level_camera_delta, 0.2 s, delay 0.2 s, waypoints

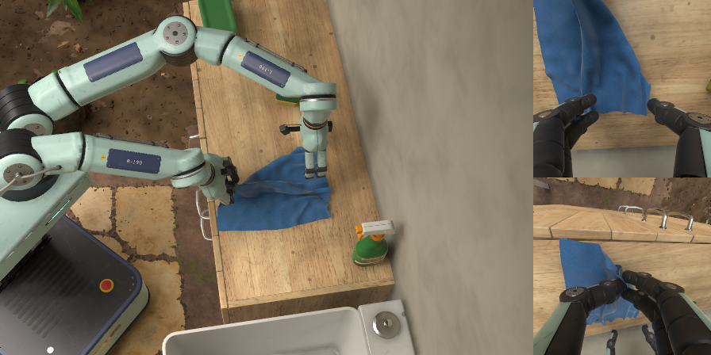R -80 1611 777, 30 91 30, -19 -25 95, 0, tips 0 -6 173, 15 9 176, -15 8 176. L 132 1608 862, 0 100 0, -14 0 99, 82, tips 0 53 176, 15 -51 178, -15 -52 178. Camera 2509, 1 90 44, 100 -1 0

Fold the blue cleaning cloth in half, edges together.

R499500500t500520489i500481491m500483492 L511506467500501500506t500503500i500497500m500497500
